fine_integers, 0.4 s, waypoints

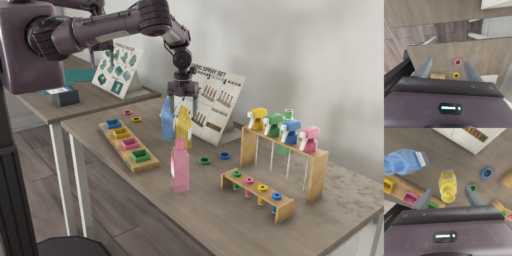R 513 -261 162, 0 0 -100, 51 -86 0, 83. L 477 346 237, 0 0 -100, 98 -17 0, 80. Base. Camera -292 -1340 679, 57 72 -40, 79 -62 0
51277,-26070,16250,30273,8294,1,8302,47727,34606,23666,24041,20186,27,8004,0,0,0

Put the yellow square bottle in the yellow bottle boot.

51368,-26118,11678,30277,8307,-37,9248,47754,34593,23653,24041,20187,28,8004,1,4,1
